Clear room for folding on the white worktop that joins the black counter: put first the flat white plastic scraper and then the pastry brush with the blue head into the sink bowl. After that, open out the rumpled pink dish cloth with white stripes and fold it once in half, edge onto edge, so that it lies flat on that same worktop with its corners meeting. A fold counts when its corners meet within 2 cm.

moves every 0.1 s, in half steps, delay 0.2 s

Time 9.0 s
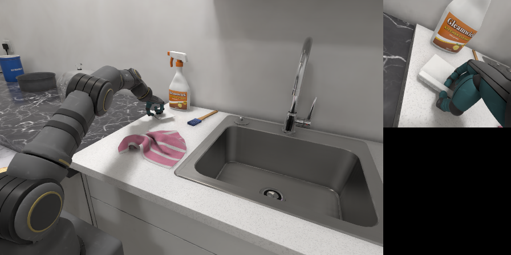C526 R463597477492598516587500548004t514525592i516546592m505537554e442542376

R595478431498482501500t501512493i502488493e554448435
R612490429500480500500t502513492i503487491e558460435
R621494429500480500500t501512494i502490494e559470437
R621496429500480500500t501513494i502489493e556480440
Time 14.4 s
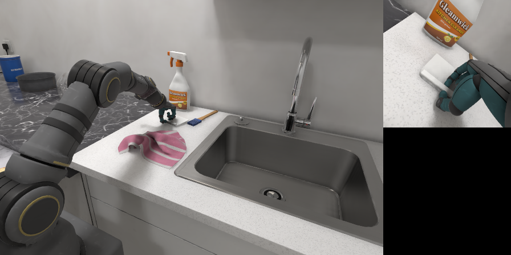C526 R478600468499599511574493567004t514525592i515546592m505537554e449534369

R555448466500492500500
R582466449500488500500e545478453
R599480440500486500500
R612492433500484500500
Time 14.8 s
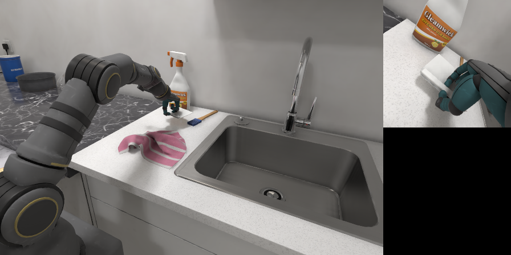C526 R484591464499599511572493569005t515525592i515546592m505538552e451531364

R615494431500482500500
R616496429500482500500
R616496429500484500500
R616496429500484500500
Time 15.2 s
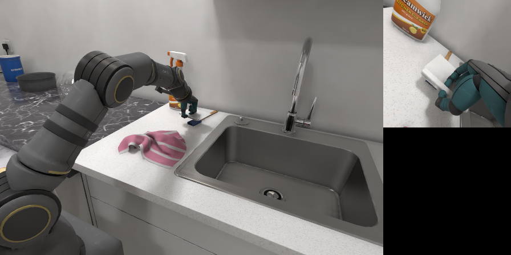C526 R503589453498599511565493576005t515525592i516546592m505538552e461528355

R615494431500484500500
R615494431500482500500
R614496430500482500500
R614500430500482500500
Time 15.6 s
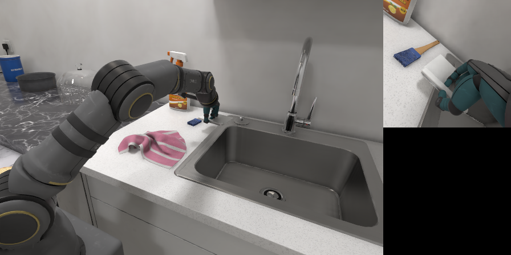C526 R523588441497599511557493582005t515525592i516546592m505538552e471531346

R611512432500482500500
R592544444500486500500
R569580459500490500500e544572488
R540610476
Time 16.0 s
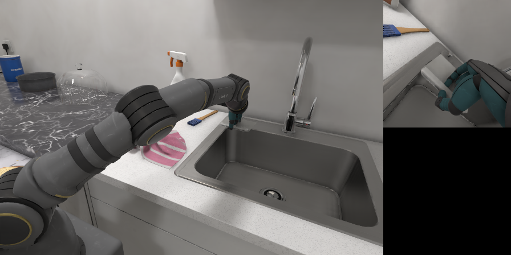C526 R542589428496599510548493588005t516525592i516546592m505538552e481540341

R518624491
R505630497t501518488i504484489
R500632500
R498634501
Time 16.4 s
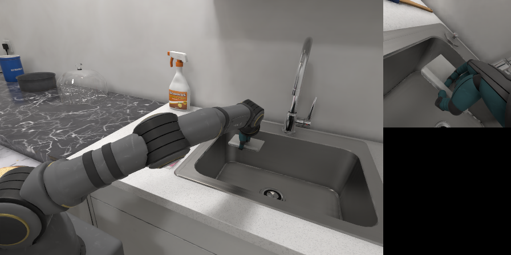C526 R549607424495599510545493589005t516525592i516546592m505538552e488552339

R498630501
R498614501
R500592500
R500566500
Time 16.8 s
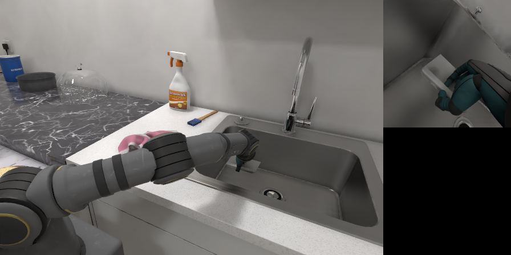C526 R549631424495599510545493589005t516525592i515546592m505538552e491562340

R500546500
R500534500
R500526500
R499518498
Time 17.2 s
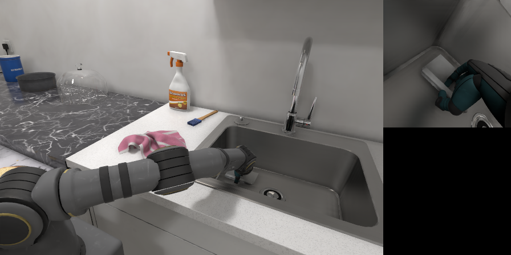C526 R549642424495599510545493589005t516525592i515546592m505538552e491570342

hold
R500508500
hold
Rt500517488
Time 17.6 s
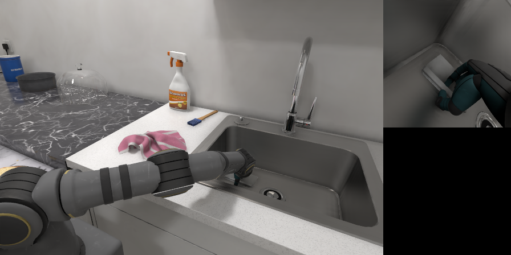C526 R549644424496599510545493589005t516525592i515547592m505538552e491572342

Rt500514492i503487492
R500502500t500505498i501495498
R500498500t500499500i500501500
Rt500498500
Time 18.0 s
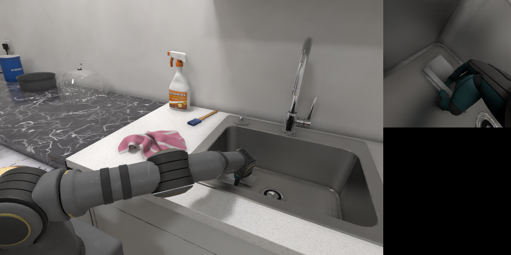C526 R549644424496599510545493589005t516525592i515547592m505538552e491573342

R500496500t500498500i500502500
Rt500497500i500502500
Rt500495500i499507500m500500502
Rt499492500i499512499m500499505
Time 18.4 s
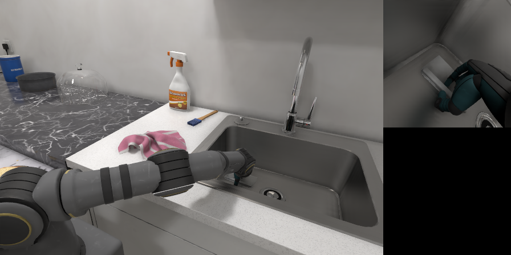C526 R549644424496599510545493589007t515523592i515548592m505538552e491572342

Rt499495500i499510499m500498506
Rt499499499m500499506
Rm500500505
hold
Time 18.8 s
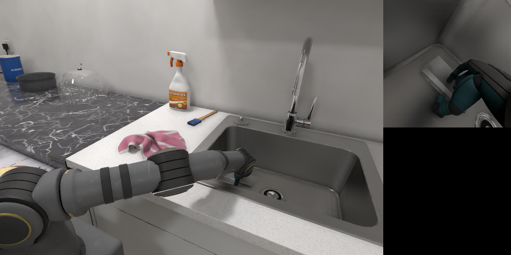C526 R549644424496599510545493589019t515516592i514559591m505536558e491572342

R500496500t499498499i499503500
R500482500t498493500i499509500m500500501
R500460500t499491501i499510501
R500428500i499507501
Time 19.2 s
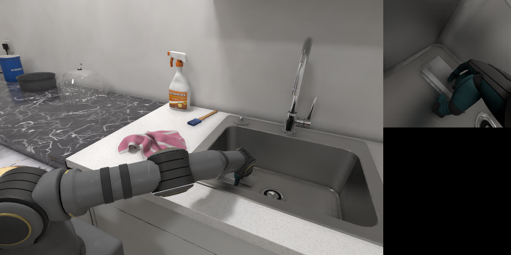C526 R549644424496599510545493589021t514516590i514562591m505536562e491572342

R500400500
R498380501
R499370498
R499364498e487438489
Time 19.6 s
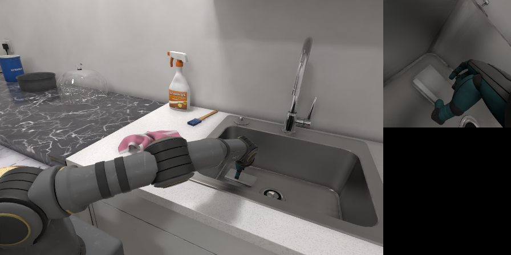C526 R549631424496599510545493589033t513508592i513570592m505536562e491565341

R500364500e486448494
R498364501
R496368505
R487380514499496498500
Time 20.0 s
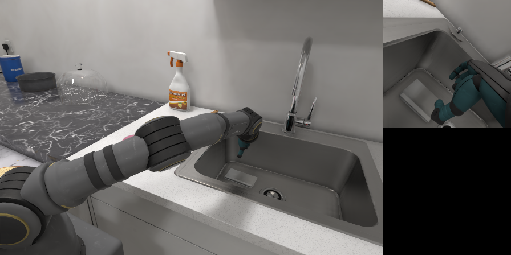C526 R549608424496599510545493589033t513508592i513571592m505536562e489553339

R476400527500490496500
R462432539500474484500
R451458549504456473500
R439482560504444466500
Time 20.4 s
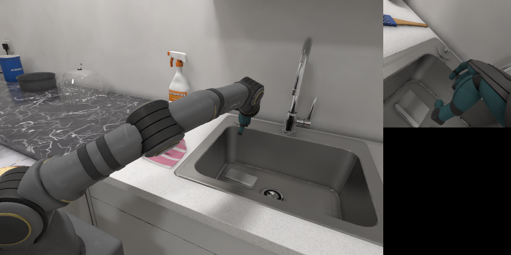C526 R547588427497599510542492590033t513508592i513571592m505536562e485547341

R431496571503440464500
R425506576503438462500
R423510577503438462500
R423510577504438461500
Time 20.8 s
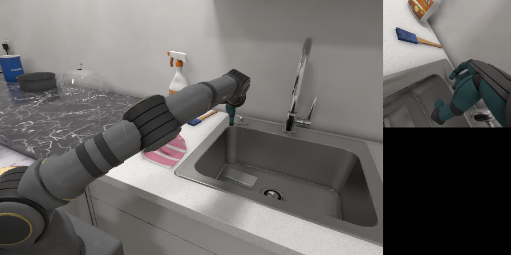C526 R537584438514598513508485599033t513508592i513571592m505536562e484545343

R425510576505438463500
R425510576505438463500
R424512575503438464500
R426510574503440464500
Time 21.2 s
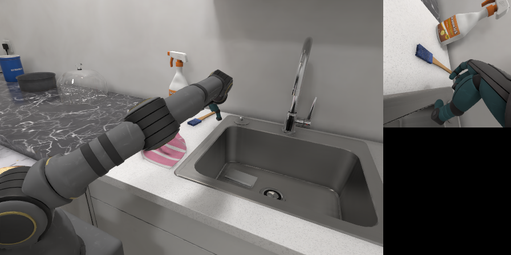C526 R524586452529593523468486594033t513508592i513571592m505536562e482548349

R431508571503444464500
R444508557503454471500
R460506540502466478500
R477504521
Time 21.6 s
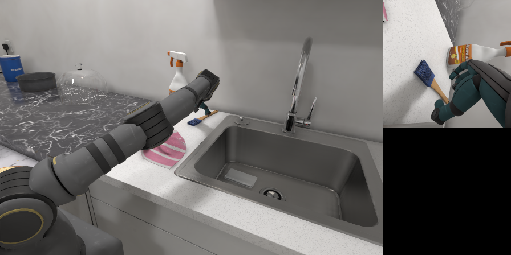C526 R512587465538585537435496576033t513508592i513571592m505536562e479554359

R491500509502492495500
hold
hold
hold
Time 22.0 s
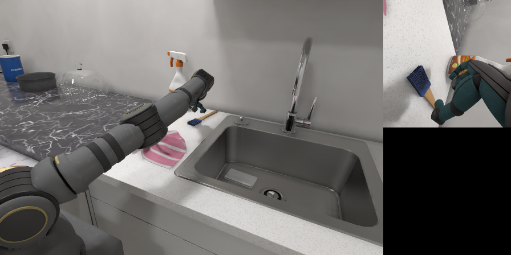C526 R508588469539582542427500568033t513508592i513571592m505536562e475557365

hold
hold
R502498499
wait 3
R504514503
R508532507
R511550512
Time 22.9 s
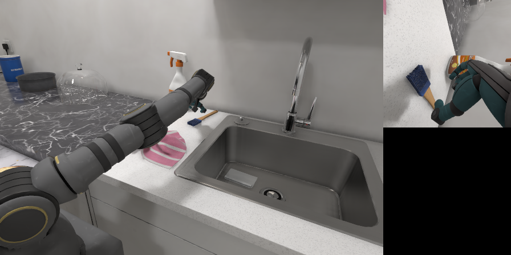C526 R508588469539582542427500568033t513508592i513571592m505536562e475557365

R511556512
R507548510
R505536504
R504528503
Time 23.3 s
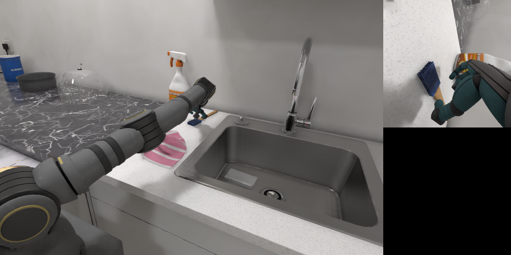C526 R510596471539582542427500568033t513508592i513571592m505536562e473562368

R502524499
R500516500
hold
Rt500500501
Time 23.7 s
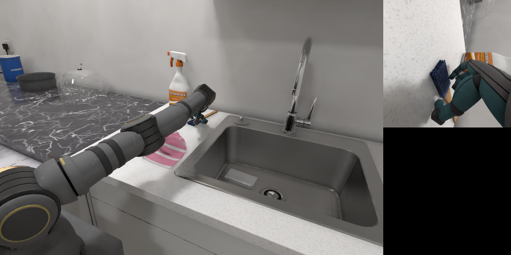C526 R510601472539582542427500568033t513508591i513571592m505536562e473565369

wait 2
Rt501505499i501495499
hold
R501500502
Rt501505500i500495500
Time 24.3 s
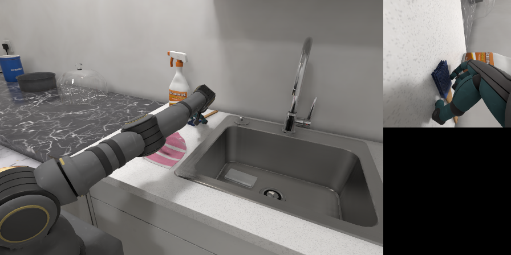C526 R510602471539582542427500568031t512509592i513570592m505536562e473565368

Ri500495500
Rt501504500i501495500
Ri501495500
Rt500498500i500499500
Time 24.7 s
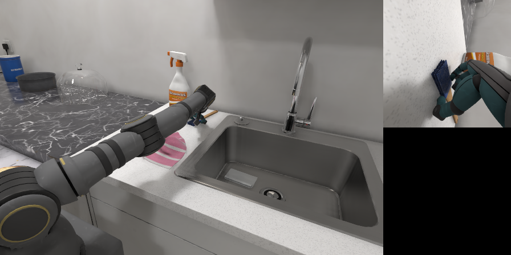C526 R510602472539582542427500568023t513515591i513563592m505536562e473565369

Rt500504499i501493498m500500499
Rt501512497i502487495m500500497
Rt502517495i503484493
Rt501512496i502489495m500500497
Rt501509498i502490497m500500497
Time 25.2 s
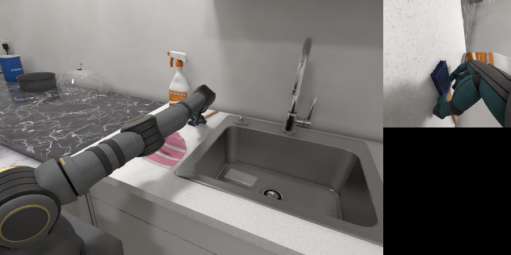C526 R510602472539582542427500568020t513516591i514560591m505536560e473565369

Rt500508498i501491497
Rm500500497
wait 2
Rt501508498m500500498
hold
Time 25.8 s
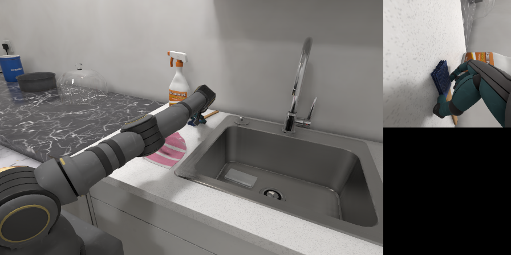C526 R510602472539582542427500568019t513517591i514560592m505536555e473565369

hold
R499488494m500501499
R497474486
R496456475e534462457
R494444467e533456448
R502438453
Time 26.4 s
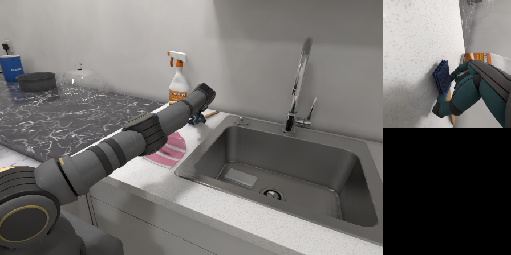C526 R510599470539582542427500568020t514517591i514560592m505537553e474563367

R511440444500502500500t500509497i502490496
R519456447500516500500
R523476454500534500500t500511497i502488496
R533490451498546501500t500512496i502486494
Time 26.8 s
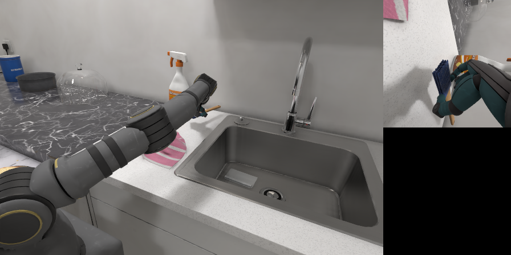C526 R511589463540582542428500569020t514517591i514560592m505537553e480555357

R547496439498554501500t500514496i502485494
R560498422501560502500t500516495i503483492
R570498410500568500500t501518494i504482491
R576498405500572500500
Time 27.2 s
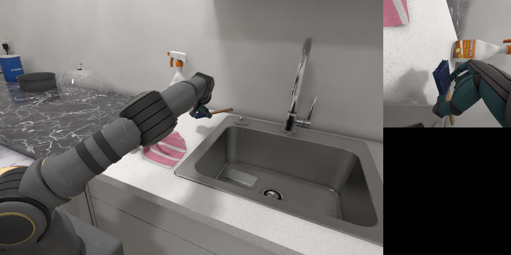C526 R517587453550582529449500586020t514517591i514560592m505537553e481544346

R580496403500574500500
R581494402500574500500
R581492402500574500500
R581492402500574500500e455470517
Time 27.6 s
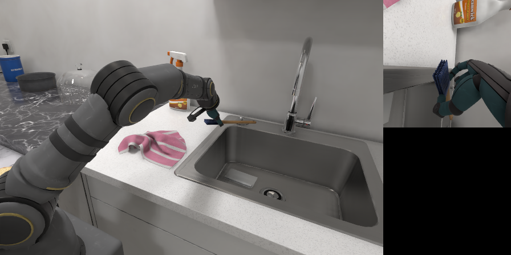C526 R530587436557582506490500599019t514517591i517560592m505537553e473530340

R580492405500576500500e468484521
R582492404500576500500
R583494405499576498500
R583494405497574499500
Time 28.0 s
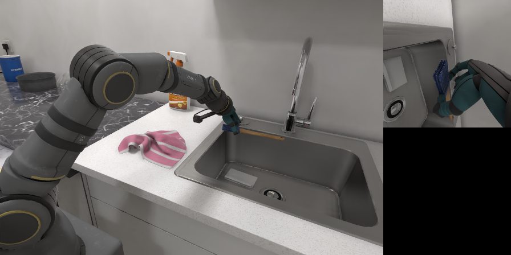C526 R544586417553582481534500594019t514517591i517560592m505537553e465524342

R580496407497572499500
R572502418497572499500
R561512431497568499500
R548536445497550499500
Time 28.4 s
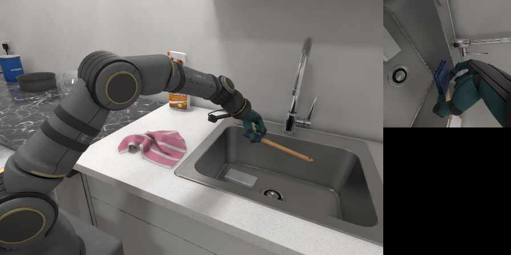C526 R558585400540582460571500570019t514517591i517560592m505537553e466526346

R537562455499530498500
R525594471t502516495i499483492
R513618486t502511497i499487494m500501499
R504634498t502508498i499490496
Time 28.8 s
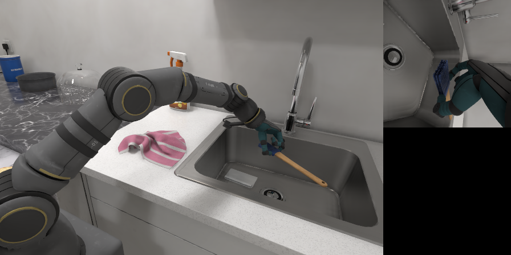C526 R566592389527582450588500548019t514517591i517560592m505537553e471534351

R498638501e520552525
R498638501t500511497i502489495
R499636498t500513496i502487494
R500624500t500515495i503485493
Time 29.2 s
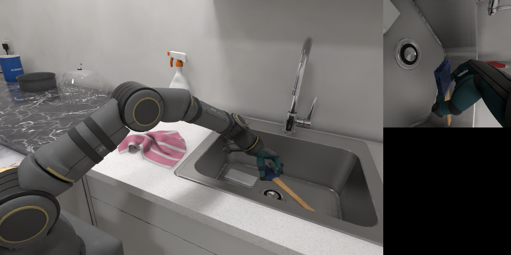C526 R567615388527582449588500547020t516517591i514560592m505538552e474541355

R500606500t500516494i503484492
R498578501t500518493i503482491
R500554500t500518494
R500538500t499514496i503486494
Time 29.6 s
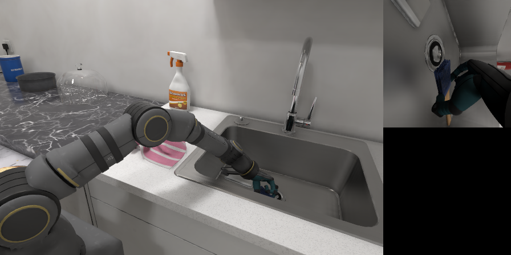C526 R567636388527582449588500547020t516517591i514560592m505538552e477553360

R500530500t499509497i502490496
Rt498508498i501491497
R500508500
hold
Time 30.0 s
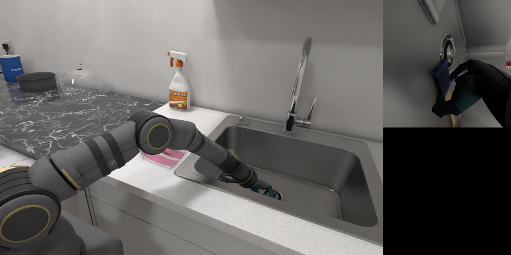C526 R567644388527582449588500547020t515517591i514560592m505538552e478559362

hold
R500498500t500506498i501493497
R500496500t500502499i500497499
Rt500499500i500501500
R500496500t500498500i500501500
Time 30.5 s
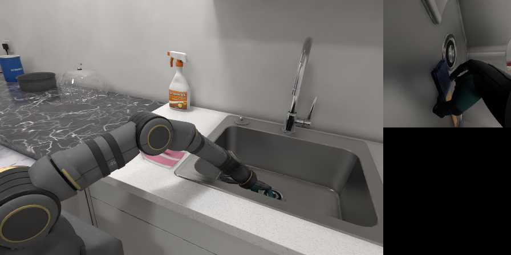C526 R567644388527582449588500547020t514517591i514561592m505538552e478560362

Rt500497500i500502500
Rt500497500i500502500
Rt498495500i499506499m500499502
Rt498495500i499507499m500499505
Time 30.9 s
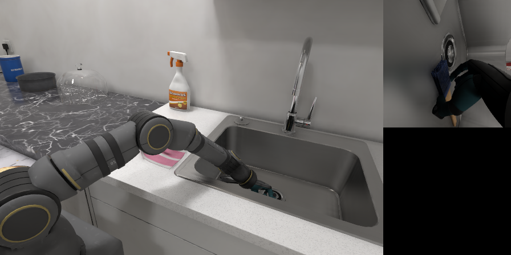C526 R567644388527582450588500547023t514515591i514563592m505538552e478559362

Ri499505499m500498506
Rt500498500i500502500m500499506
Rm500500505
hold
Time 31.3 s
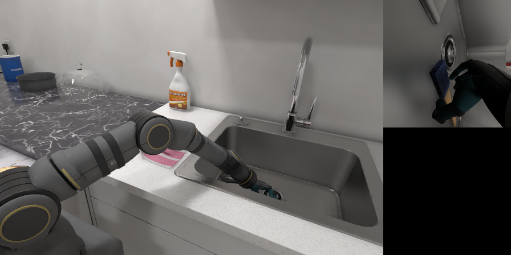C526 R567643388527582450588500547031t512510591i513569591m505537557e478559362

Rm500500502
hold
Rm500500501
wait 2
R498480501
R498458501
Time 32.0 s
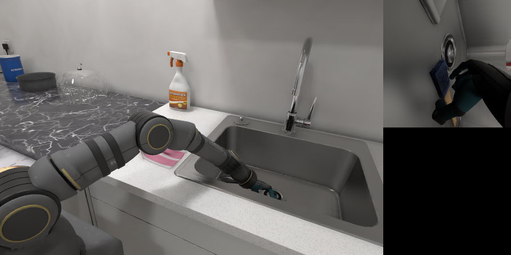C526 R567643388527582450588500547032t512509591i513570592m505537562e478559362

R500424500
R500396500
R500374500
R499366498
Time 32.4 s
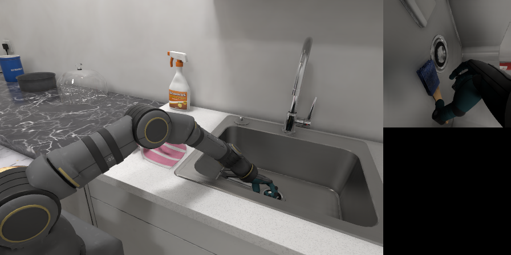C526 R567633389528582450588499547032t512509591i513570592m505537562e476552360

R499362498
R500362500
R498360501
R492364502499500503500e487456466
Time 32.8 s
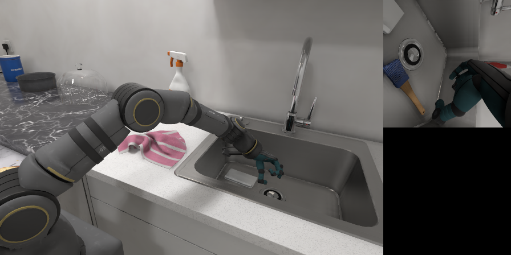C526 R567612389528582450588499547032t512509591i513570592m505537562e474542356

R468374513503496505500
R442390520506492508500
R411420532511484512500
R390448541517478518500
